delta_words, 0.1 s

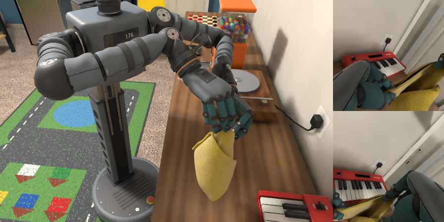R 132 379 410, 23 94 -25, 64 -34 -69, 35, tips 9 11 126, 20 57 127, 4 64 128, -12 57 122, -31 65 113. L 177 473 460, -46 45 -77, -86 1 51, 0, tips 15 -40 125, 23 -51 126, 4 -51 126, -12 -47 121, -27 -49 110. Camera 697, 0 65 76, 100 -1 0

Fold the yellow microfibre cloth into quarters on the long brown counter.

R right 0 open 15t498487498i500504501m501504499r501504501l500507500 L right 0t504471487i496516493m500508496r500500500l500500500
